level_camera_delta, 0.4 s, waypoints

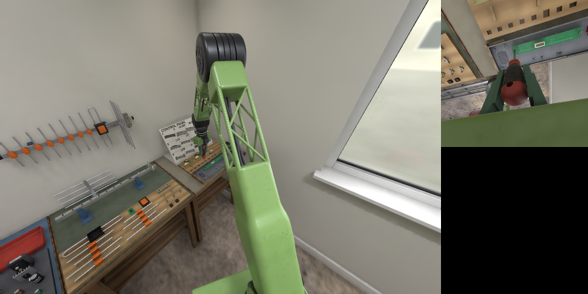R -116 596 806, 1 100 0, 66 0 75, 32. Base. Camera 760, 0 56 83, 100 0 0

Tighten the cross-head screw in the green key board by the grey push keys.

R500504500500550500468
